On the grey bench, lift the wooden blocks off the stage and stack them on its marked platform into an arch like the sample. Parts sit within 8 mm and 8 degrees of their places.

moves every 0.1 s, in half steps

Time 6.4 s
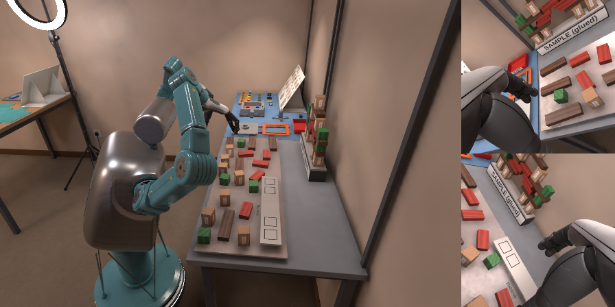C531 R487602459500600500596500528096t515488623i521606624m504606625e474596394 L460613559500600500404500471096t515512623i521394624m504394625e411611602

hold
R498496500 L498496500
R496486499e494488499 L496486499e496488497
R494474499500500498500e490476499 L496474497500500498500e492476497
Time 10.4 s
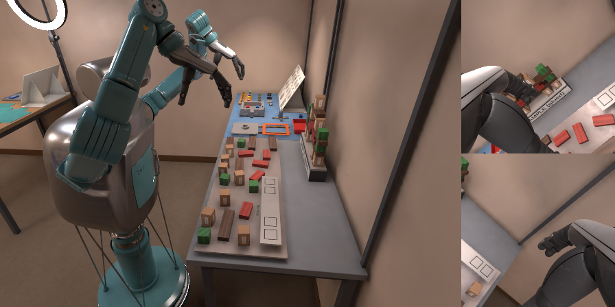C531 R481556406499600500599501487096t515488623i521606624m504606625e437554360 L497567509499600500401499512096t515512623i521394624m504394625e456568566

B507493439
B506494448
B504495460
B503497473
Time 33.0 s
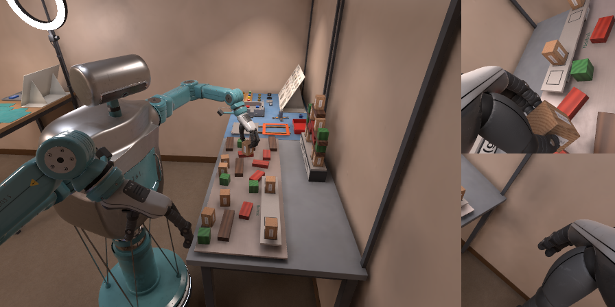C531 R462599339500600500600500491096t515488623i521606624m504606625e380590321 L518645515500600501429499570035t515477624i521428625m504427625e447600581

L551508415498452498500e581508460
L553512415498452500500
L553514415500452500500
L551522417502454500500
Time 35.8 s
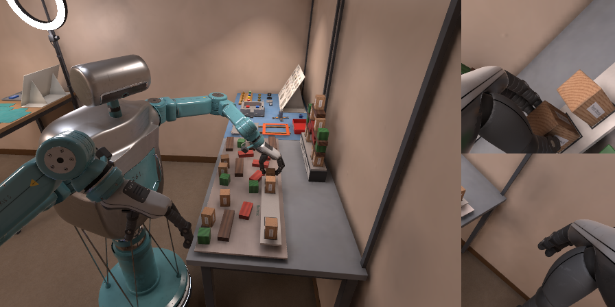C531 R462599339500600500600500491096t515488623i521606624m504606625e380590321 L539661481500600500401500513039t515480624i521426625m504426625e482608550

L500492500t500502500i500498500m500497500
L500480500t500506500i500494500m500495500
L498466500t500507500i500494500m500494500
L487446490500502500500
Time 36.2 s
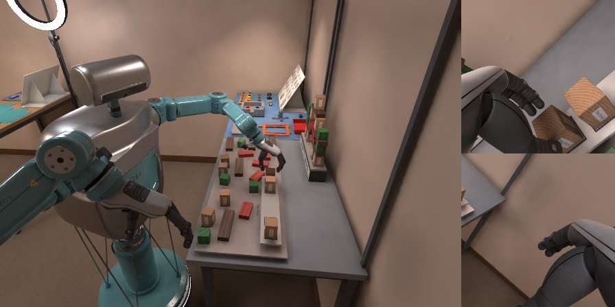C531 R462599339500600500600500491096t515488623i521606624m504606625e380590321 L539655481500600500401500513050t515485624i521420625m504420625e482607550

L469436475500504500500
L441444451500504500500
L417466433500506500500t500501500
L404488423500506500500e523490457
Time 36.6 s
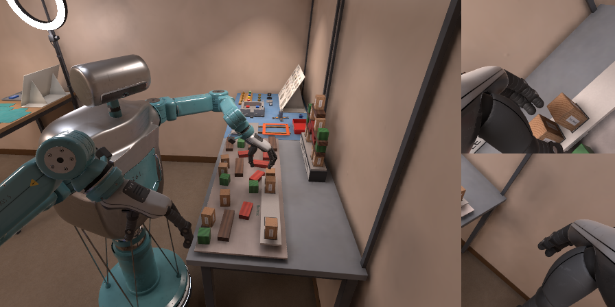C531 R462599339500600500600500491096t515488623i521606624m504606625e380590321 L525645469501600500401501517053t515487624i521419625m504419625e485603547

L401504420500506502500e527494443
L401514420500508502500e527504429
L403522421502508502500e528512421
L402528423500506502500e524516409
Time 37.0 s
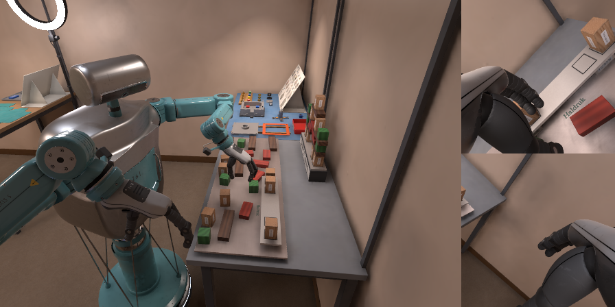C531 R462599339500600500600500491096t515488623i521606624m504606625e380590321 L507648455500600500402500521054t515488624i521419625m504419625e490604533

L402532423500506502500e519522402
L404534423500508500500e512526395
L408536425500506500500e506524392
L419534435500506502500e499504401
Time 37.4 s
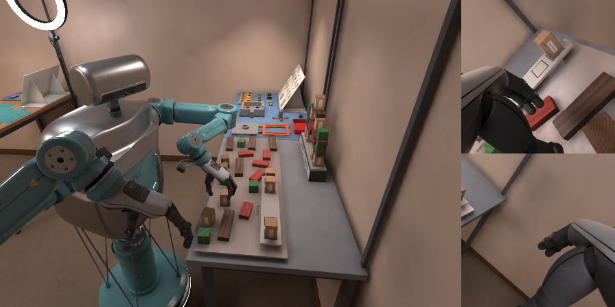C531 R462599339500600500600500491096t515488623i521606624m504606625e380590321 L484656437500600500403500526054t515488624i521419625m504419625e493609511

L433528447e494496418
L453520463500504500500e493500442
L471514477
L487506490
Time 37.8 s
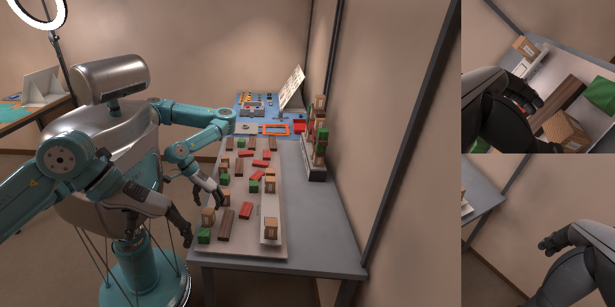C531 R462599339500600500600500491096t515488623i521606624m504606625e380590321 L475660430500600500404500528054t515488624i521419625m504419625e492609498

hold
hold
L500508500
L500518500500502502500
L502532500
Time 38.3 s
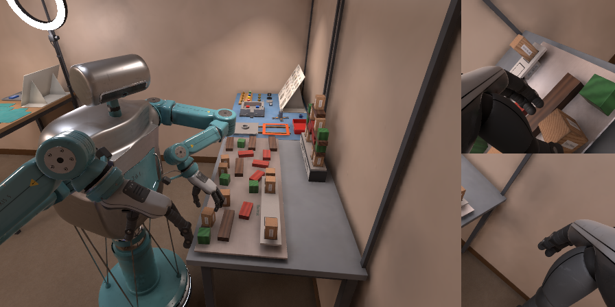C531 R462599339500600500600500491096t515488623i521606624m504606625e380590321 L475662430500600500404500528054t515488624i521419625m504419625e492610498

L502540500500502500500
L500534500
L500520500
L498510500
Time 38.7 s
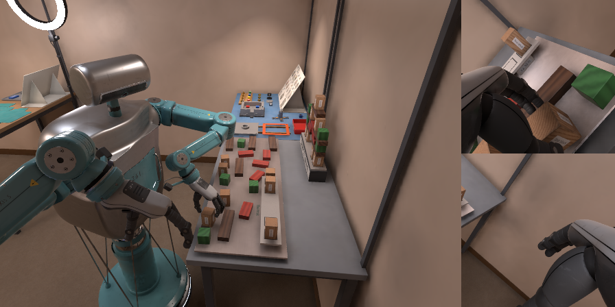C531 R462599339500600500600500491096t515488623i521606624m504606625e380590321 L475668430500600500404500529054t515488624i521419625m504419625e491614498

hold
L500500500
hold
Lt500497500i500503500m500503500
Lt500491500i500508500m500509500
Lt500488500i500512500m500512500
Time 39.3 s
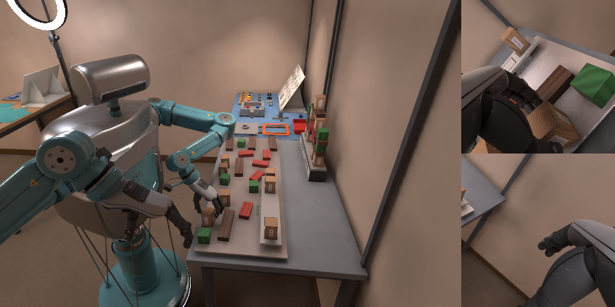C531 R462599339500600500600500491096t515488623i521606624m504606625e380590321 L475669430500600500404500529048t515485624i521422625m504422625e491614498

Lt500499500i500501500m500501500
Lt500496499i500502499m500501499
Lt501490498i500505499m500502499
L500498500t501483496i500511498m500506498
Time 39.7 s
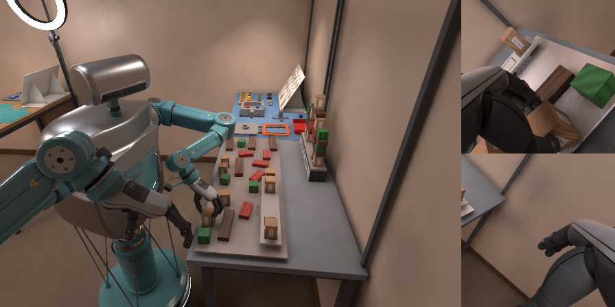C531 R462599339500600500600500491096t515488623i521606624m504606625e380590321 L475669430500600500404500529038t515480624i521427625m504426625e491614498

L500482498
L504458499498500500500t501486497i500510498m500506498
L517424496498498500500m500506499e508450503
L535400495500496500500e509410507
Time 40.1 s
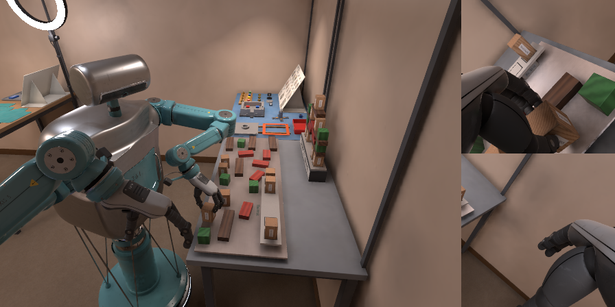C531 R462599339500600500600500491096t515488623i521606624m504606625e380590321 L476663429500600499404500529035t515478624i521428625m504427625e492609499

L566402490502494500500e507410519
L595422484500492500500e503440523
L620460482500490500500e501476518
L632492482500488500500e500498510
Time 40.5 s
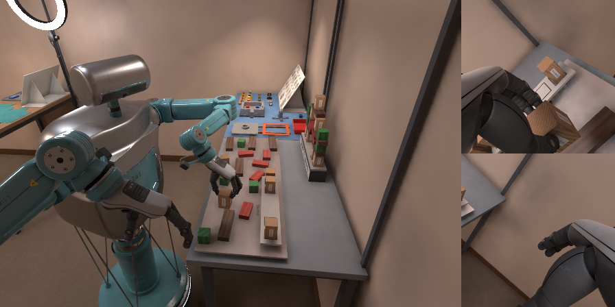C531 R462599339500600500600500491096t515488623i521606624m504606625e380590321 L495644426499600500403499523035t515478624i521428625m504428625e493596502

L634520482500488498500e500524498
L630536481498488498500
L614546483498490498500
L595544486500492498500
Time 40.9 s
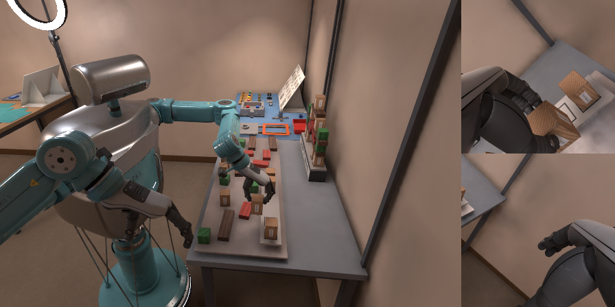C531 R462599339500600500600500491096t515488623i521606624m504606625e380590321 L522650422499600500401499515035t515478624i521428625m504428625e493601500

L564534491
L539522494498498498500
L517514496498498498500
hold
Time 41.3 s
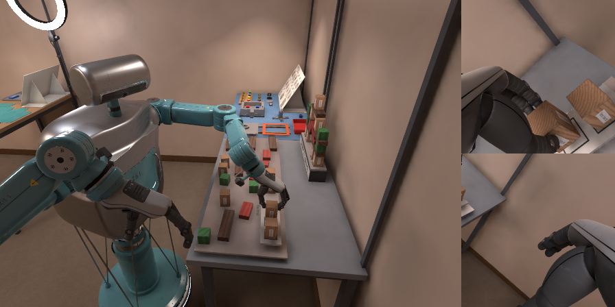C531 R462599339500600500600500491096t515488623i521606624m504606625e380590321 L532655421499600500401499512035t515478624i521428625m504428625e492604497

hold
L500500500
L500502500
L500506502
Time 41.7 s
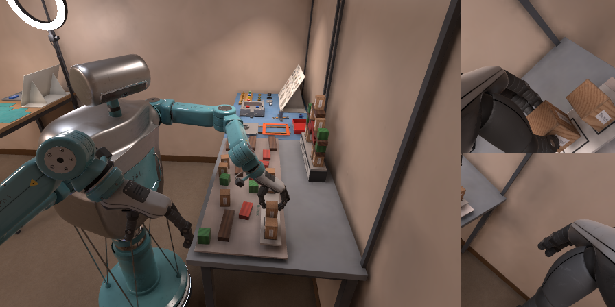C531 R462599339500600500600500491096t515488623i521606624m504606625e380590321 L532655421500600500401500512035t515478624i521428625m504428625e492604497

L498512502498500498500
L498520502
L498526502
L500522500
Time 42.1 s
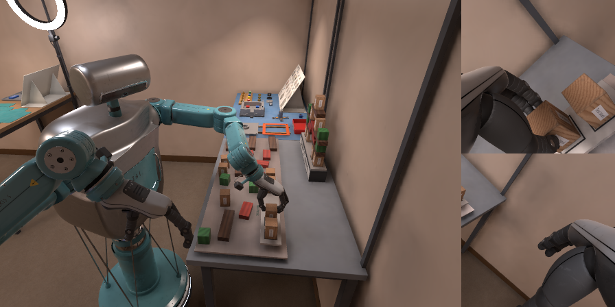C531 R462599339500600500600500491096t515488623i521606624m504606625e380590321 L532658421501600499401501512035t515478624i521428625m504428625e492607497

L500512500e500500498
L500506500
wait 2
L500500500t501490498i499507499m501504499
Lt500496500i500503500m500501500
L500498500t500501500i500499500m500499500
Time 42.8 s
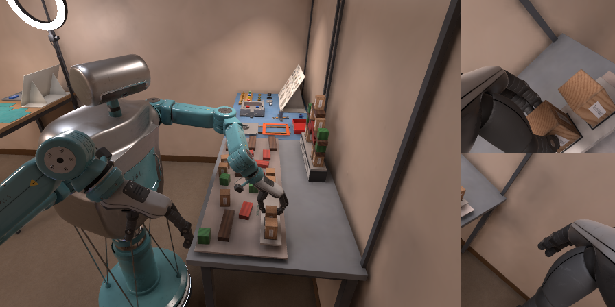C531 R462599339500600500600500491096t515488623i521606624m504606625e380590321 L532661421501600499401501512036t515479624i521428625m504427625e492607497

Lt500501500i500499500
L500496500t500502500i500498500m500498500
L500492500t500502500i500498500m500497500
L501478506t500506500i500494500m500494500
L503466519t500507500i500494500m500494500
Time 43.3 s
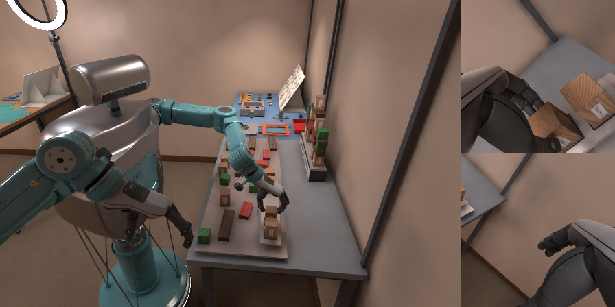C531 R462599339500600500600500491096t515488623i521606624m504606625e380590321 L532659422501600499401501512043t515482624i521424625m504423625e492606498

L508456552i500495500
L515452589e509472586
L521462618e503474612
L520476633502498500500e494484618
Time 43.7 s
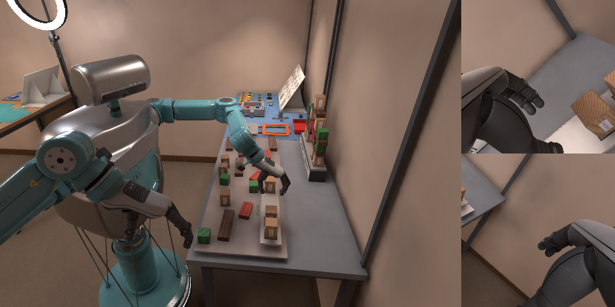C531 R462599339500600500600500491096t515488623i521606624m504606625e380590321 L535649438502600499401502512053t515487624i521419625m504419625e494601514

L522488637e481494623
L522494637e472498619
L522500637500498502500e463500614
L522504637e456502607
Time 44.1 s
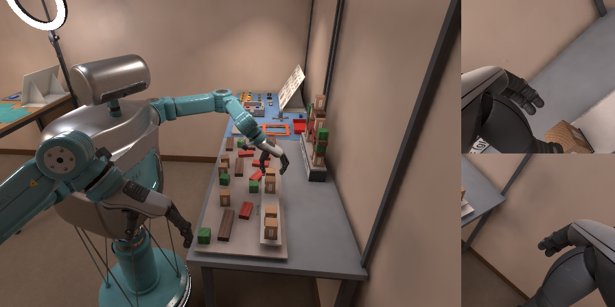C531 R462599339500600500600500491096t515488623i521606624m504606625e380590321 L539648467501600499401501511053t515488624i521419625m504419625e488600540

L522506637e449504599
L522508637502498500500e444504591
L522510637e441504580
L522512637e441504570
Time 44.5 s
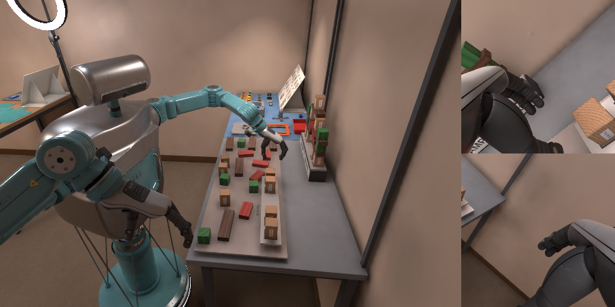C531 R462599339500600500600500491096t515488623i521606624m504606625e380590321 L543649493501600499401501510053t515488624i521419625m504419625e476601559

L522514635e442504560
L522514635500498500500e446502550
L522516637
L522518637500498500500
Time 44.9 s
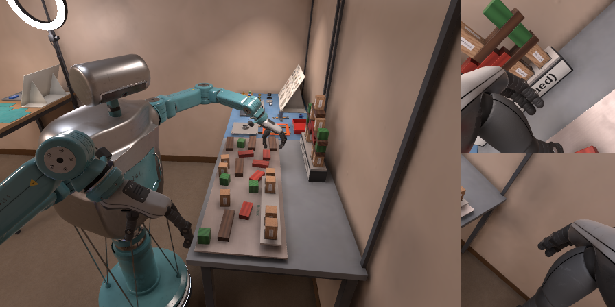C531 R462599339500600500600500491096t515488623i521606624m504606625e380590321 L548653525501600499400501509053t515488624i521419625m504419625e464602571

L522518635
L522518635502498500500
L522518635
L520520633
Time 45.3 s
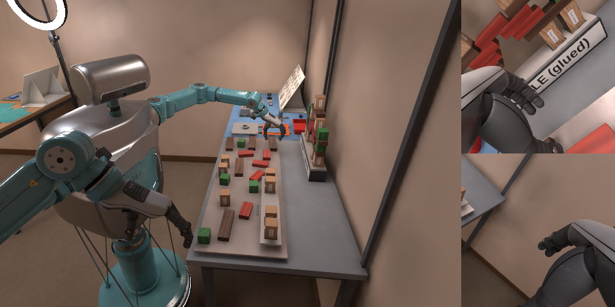C531 R462599339500600500600500491096t515488623i521606624m504606625e380590321 L553656554500600500400500508053t515488624i521419625m504419625e459603575

L519518618500498500500
L517516600
L512512571
L508508544
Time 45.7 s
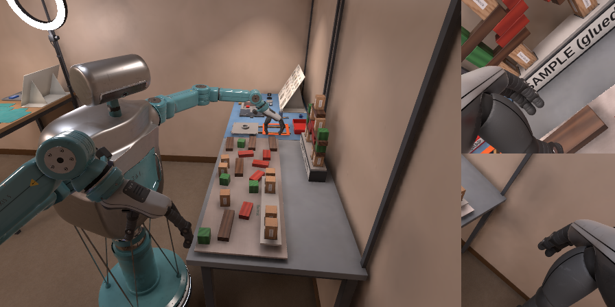C531 R462599339500600500600500491096t515488623i521606624m504606625e380590321 L556660575500600499400500507053t515488624i521419625m504419625e461604573

L503504521
hold
hold
hold
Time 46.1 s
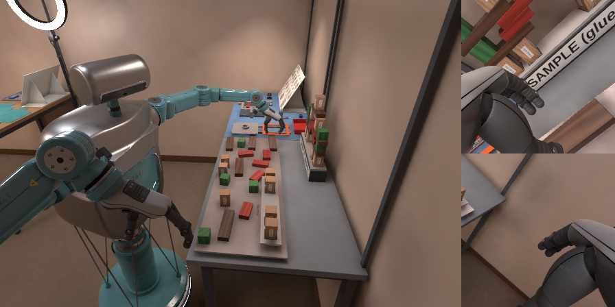C531 R462599339500600500600500491096t515488623i521606624m504606625e380590321 L556660578500600499400500507053t515488624i521419625m504419625e462605573

L500508498
L500522498502500500500
L500542498
L500558500e507510493
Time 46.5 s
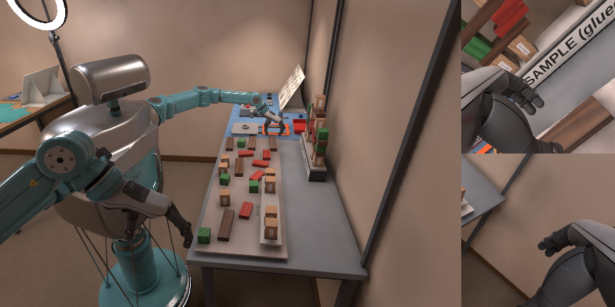C531 R462599339500600500600500491096t515488623i521606624m504606625e380590321 L556665577500600500400500507053t515488624i521419625m504419625e462606572

L500560500
L500552500
L498540500
L500524500
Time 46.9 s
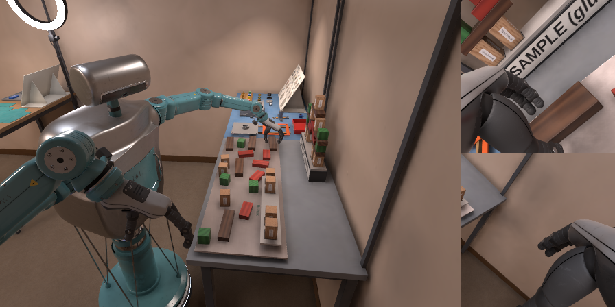C531 R462599339500600500600500491096t515488623i521606624m504606625e380590321 L556676577500600500400500507053t515488624i521419625m504419625e464609570

L500510500
hold
hold
hold
Lt500494500i500506500m500506500
